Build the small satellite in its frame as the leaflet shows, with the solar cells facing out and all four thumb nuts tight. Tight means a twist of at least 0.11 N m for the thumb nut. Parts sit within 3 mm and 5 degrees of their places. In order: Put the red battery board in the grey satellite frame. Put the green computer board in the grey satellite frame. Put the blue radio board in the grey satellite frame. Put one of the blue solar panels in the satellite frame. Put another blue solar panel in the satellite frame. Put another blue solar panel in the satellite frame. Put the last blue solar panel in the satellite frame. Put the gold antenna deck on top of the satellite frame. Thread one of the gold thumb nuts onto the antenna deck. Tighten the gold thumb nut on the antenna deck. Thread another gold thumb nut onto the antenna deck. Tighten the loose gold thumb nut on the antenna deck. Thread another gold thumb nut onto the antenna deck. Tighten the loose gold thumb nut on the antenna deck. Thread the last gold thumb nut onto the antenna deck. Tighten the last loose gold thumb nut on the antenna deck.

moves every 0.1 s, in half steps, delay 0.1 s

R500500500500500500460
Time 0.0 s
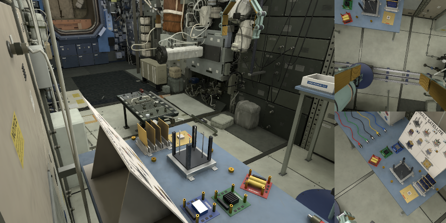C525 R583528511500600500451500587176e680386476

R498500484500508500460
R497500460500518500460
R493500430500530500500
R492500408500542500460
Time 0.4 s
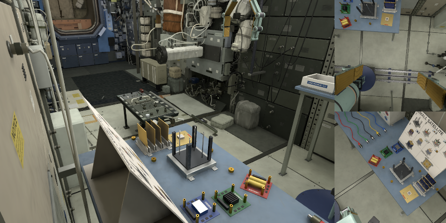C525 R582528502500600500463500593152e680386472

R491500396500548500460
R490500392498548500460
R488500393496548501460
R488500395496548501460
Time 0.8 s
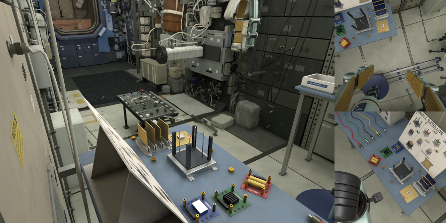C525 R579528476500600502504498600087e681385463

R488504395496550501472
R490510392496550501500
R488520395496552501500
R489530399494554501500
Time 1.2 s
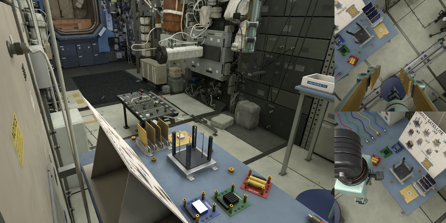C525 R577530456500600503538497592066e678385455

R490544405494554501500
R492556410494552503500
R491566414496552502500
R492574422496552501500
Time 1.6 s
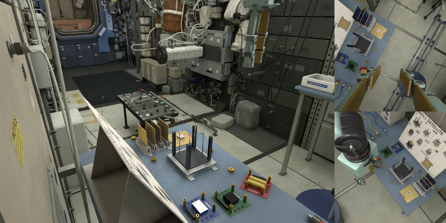C525 R576542436500600502572498569066e670389447

R491580429494550501500
R493582432494548503500
R493582432496548502500
R493584434496550502500
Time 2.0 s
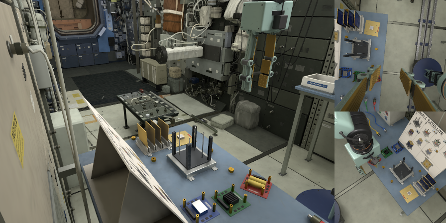C525 R574559421501600501593498538066e658396438

R493584434496550502500
R493584434496548502500
R491586433498548502500
R493584434498548502500
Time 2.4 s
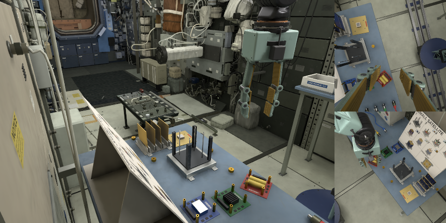C525 R572578406501600502600499500066e646405428

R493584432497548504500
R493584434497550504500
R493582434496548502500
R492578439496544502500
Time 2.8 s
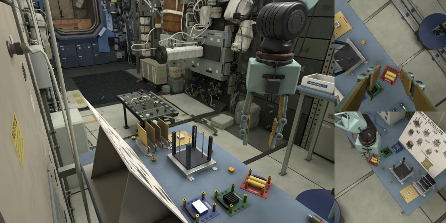C525 R571596392501600501593500464066e636416416

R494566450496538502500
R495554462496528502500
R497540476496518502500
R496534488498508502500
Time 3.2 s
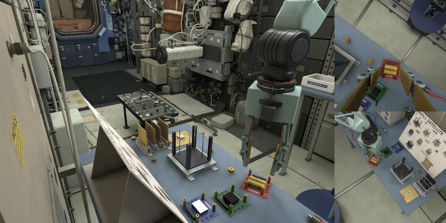C525 R570609383501600501582500443066e629425408

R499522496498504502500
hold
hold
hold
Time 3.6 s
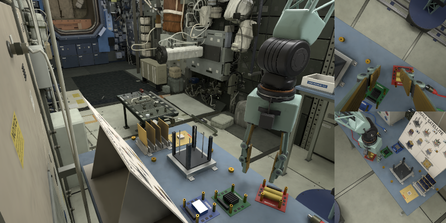C525 R570610382500600500581500442066e628426407

hold
R503500496
R513500478
R523500459500498500500
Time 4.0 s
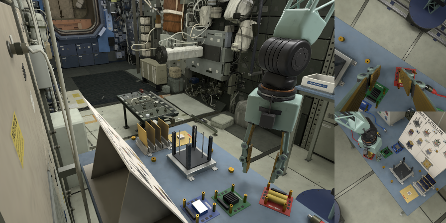C525 R572611379500600500582500442066e629426406

R533500441
R534502437500498500500
R528504450
R516506470
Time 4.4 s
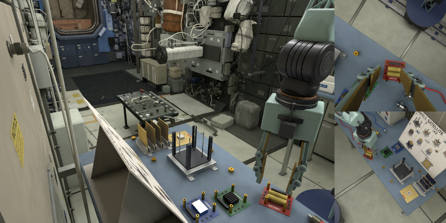C525 R578611368499600501582501443066e633426398

R506504487
hold
R500500500
hold
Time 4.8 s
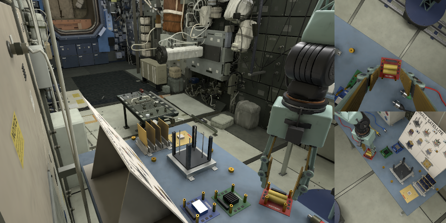C525 R579612367500600500582501443066e633426397

R500504500
R500518500
R500534500
R500540500
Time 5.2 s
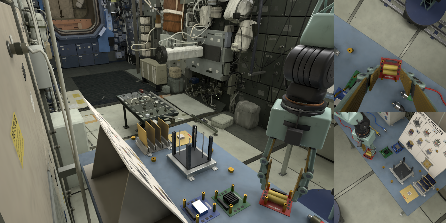C525 R579617367500600500582500443066e631429396

R500532500
R500516500
R500504500
R500500500
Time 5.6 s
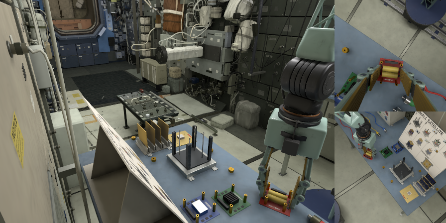C525 R579620367500600500582500443066e629432394

R500500500500500500472
hold
R500500500
hold
hold
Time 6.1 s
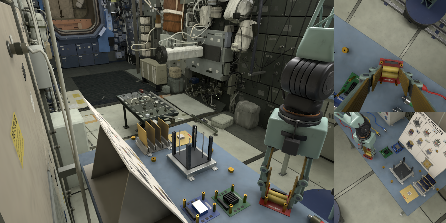C525 R579620367500600500582500443050e629432394

hold
hold
hold
R496478502500492500500
R489454509500482500500
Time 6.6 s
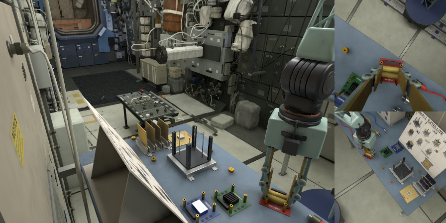C525 R578618367500600500584500445049e629431395

R475440521500460500500
R458442532500440498500
R453444538502430498500
R453444538500430500500
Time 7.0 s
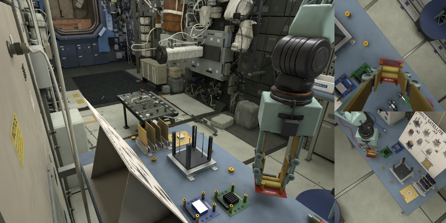C525 R569604374500600499599500490049e632424403

R452446536500430502500
R452448536502428502500
R453450538502428500500
R451454539502428500500
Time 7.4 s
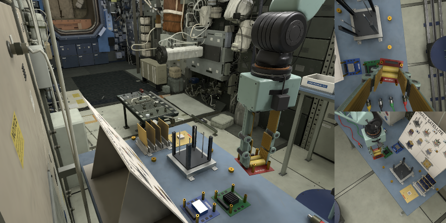C525 R559593382500600499590500544049e632420411

R449458541502430500500
R449460541502430502500
R447466541500428502500
R445470541500428502500
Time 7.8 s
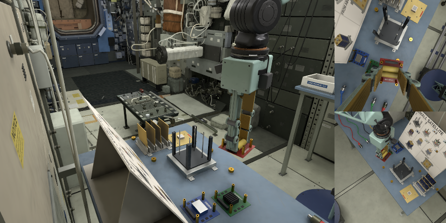C525 R548584391501600500554500584049e630420418

R443478546500428502500
R443484546500430502500
R440492548502430502500
R438498548502428502500
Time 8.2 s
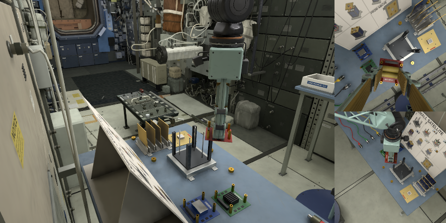C525 R535581401501600500502500600049e625423425

R438500548500430502500
R441500546500436502500
R453504538501448504500
R465510529501460504500
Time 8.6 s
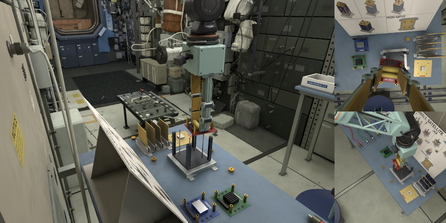C525 R524581410502600500462501592049e618429430

R478518517501476504500
R489520507502490502500
R498514500502496502500
hold
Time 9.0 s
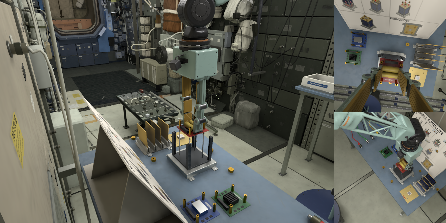C525 R521585412501600500451500587049e615432431

hold
R500500500
hold
hold
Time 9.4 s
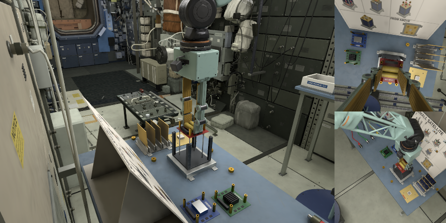C525 R521585412500600500451500587049e615432431

R500502500
R500504500
R500506500
R500506500
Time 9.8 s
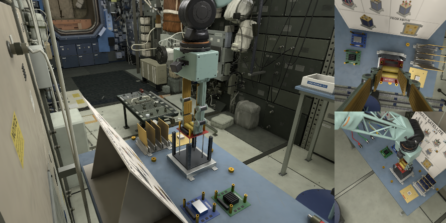C525 R521586412500600500451500587049e615432431

R500508500
R500508500
R500506500
hold
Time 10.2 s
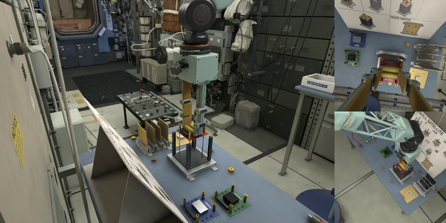C525 R521588412500600500451500587049e614433431

hold
hold
R500520500
R500544500
R500562500
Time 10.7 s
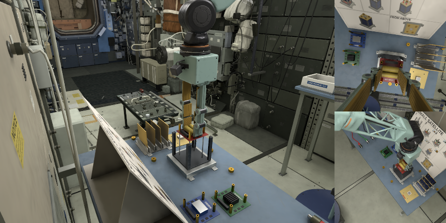C525 R521591412500600500451500587049e612436430

R500562500
R500562500
R500558500
R502544500
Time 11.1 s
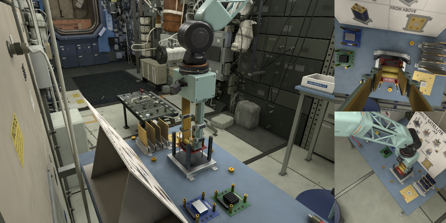C525 R521605412501600500451500587049e607443429

R502528500
R502518502
R500518500
R500516500
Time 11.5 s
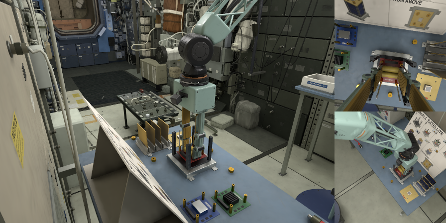C525 R521612412500600500451500587049e605446429

R500512500
R500506500
hold
hold
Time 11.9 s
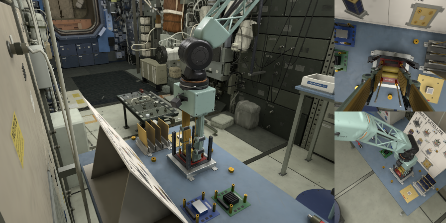C525 R521613412500600500451500587049e604447429

R500504500500500500510
hold
hold
hold
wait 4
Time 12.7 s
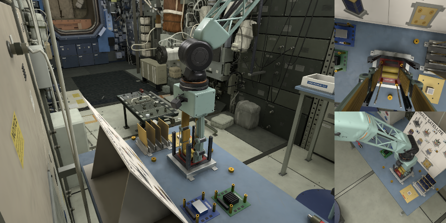C525 R521614412500600500451500587060e604447429

hold
hold
R500476500
R500450500
R500422500
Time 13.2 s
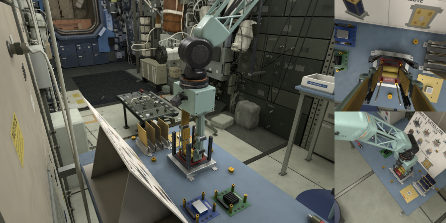C525 R521608412500600500451500587060e606444429

R500410500
R500400500
R505404493500500498489
R519436461
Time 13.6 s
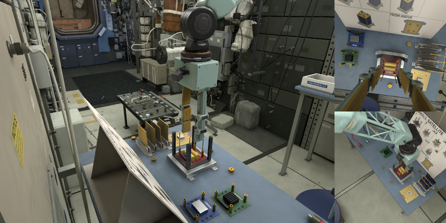C525 R522586411499600500451500587055e615432431

R537470431
R545498413
R547512411
R545528413500500500500
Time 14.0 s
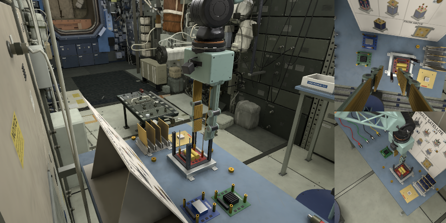C525 R530585395500600500451500587049e621429421

R544544420
R539554426
R535562431
R532564435
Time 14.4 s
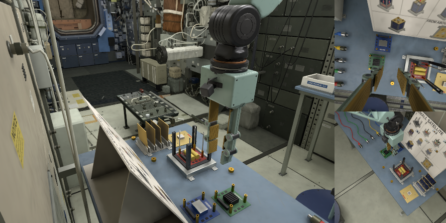C525 R539596378500600501451499587049e621432409

R531562444
R526552454
R518542467
R510532481
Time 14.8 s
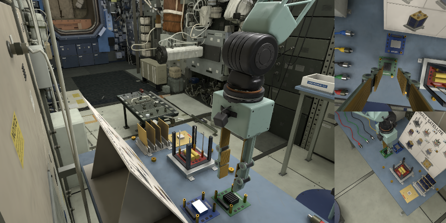C525 R545608368500600501451499587049e619438401

R505526491
R502514498
hold
hold
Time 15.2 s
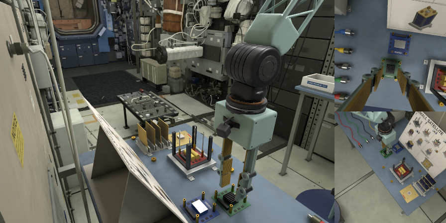C525 R545612367500600500451500587049e618440400

hold
R500520502
R500536502
R498542500
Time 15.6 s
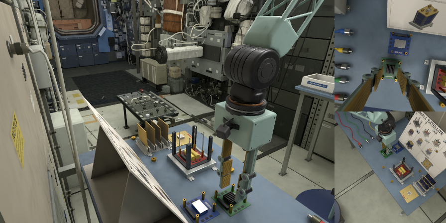C525 R545617367500600500451500587049e617443400

R500530500
R500516500
hold
hold
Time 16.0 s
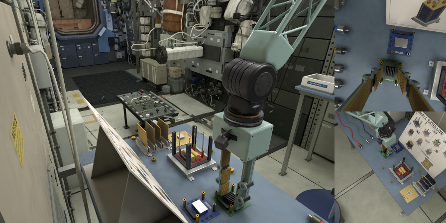C525 R545620367500600500451500587049e615445399

R500500500500500500472
hold
R500500500
hold
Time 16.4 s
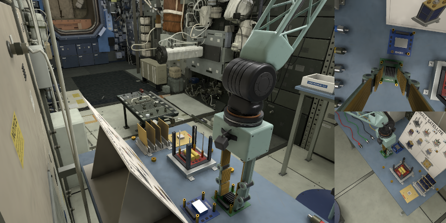C525 R545620367500600500451500587036e615445399

hold
hold
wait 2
R499474504
R494446513
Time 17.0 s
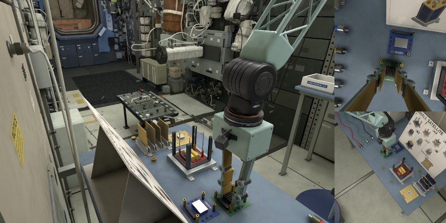C525 R545620367500600500451500587031e616444399

R484422532
R474416550
R469412558
R468410561
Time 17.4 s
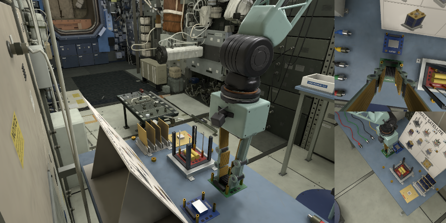C525 R541603375499600500451500587031e620434409

R466416563
R463424569
R458438578
R455454585
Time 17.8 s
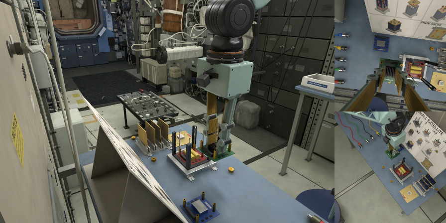C525 R532583392500600499451501587031e622427420

R451474589
R455492585
R464510567
R476520546
